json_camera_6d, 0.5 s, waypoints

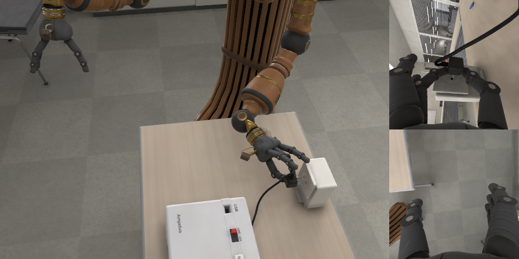R -415 -195 1033, -8 88 47, -99 0 -16, 126, tips 0 -75 145, 23 74 147, 0 74 147, -23 74 147. L 281 138 990, 53 71 -47, -13 61 78, 24, tips 0 23 145, 23 -77 145, 0 -18 144, -23 -78 145. Camera 1678, 0 -62 -78
{"right": {"position": [-0.415, -0.195, 1.033], "rotation": [0.140, 0.475, -0.869, -0.987, -0.002, -0.160], "gripper": 0.126, "thumb": [0.000, -0.075, 0.145], "index": [0.023, 0.074, 0.147], "middle": [0.000, 0.074, 0.147], "ring": [-0.023, 0.074, 0.147]}, "left": {"position": [0.281, 0.138, 0.990], "rotation": [-0.841, 0.349, -0.413, -0.128, 0.613, 0.780], "gripper": 0.024, "thumb": [0.000, 0.023, 0.145], "index": [0.023, -0.077, 0.145], "middle": [0.000, -0.018, 0.144], "ring": [-0.023, -0.078, 0.145]}}

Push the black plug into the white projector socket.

{"right": {"position": [-0.415, -0.195, 1.033], "rotation": [0.139, 0.475, -0.869, -0.987, -0.002, -0.159], "gripper": 0.126, "thumb": [0.000, -0.075, 0.145], "index": [0.023, 0.074, 0.147], "middle": [0.000, 0.074, 0.147], "ring": [-0.023, 0.074, 0.147]}, "left": {"position": [0.292, 0.137, 0.990], "rotation": [-0.829, 0.372, -0.418, -0.110, 0.623, 0.774], "gripper": 0.009, "thumb": [0.000, 0.000, 0.137], "index": [0.023, -0.078, 0.145], "middle": [0.000, 0.015, 0.126], "ring": [-0.023, -0.078, 0.145]}}
